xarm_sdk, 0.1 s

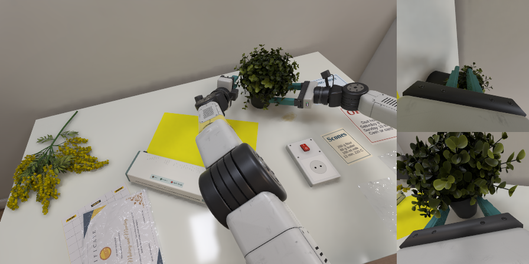R 930 -117 75, 67 70 -26, 72 -69 0, 80. L 985 43 138, 75 -58 -31, 25 -18 95, 23. Camera 343 293 678, 63 -7 -77, -24 -96 -10
right.set_servo_cartesian([929.7, -117.0, 75.3, -179.2, -75.0, 45.5])
right.set_gripper_position(619)
left.set_servo_cartesian([985.1, 43.1, 137.6, 108.0, 0.7, 52.5])
left.set_gripper_position(175)

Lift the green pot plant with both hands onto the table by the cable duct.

right.set_servo_cartesian([930.3, -117.7, 75.4, -179.1, -75.0, 45.2])
right.set_gripper_position(618)
left.set_servo_cartesian([984.7, 41.5, 136.5, 108.3, 0.0, 52.0])
left.set_gripper_position(484)
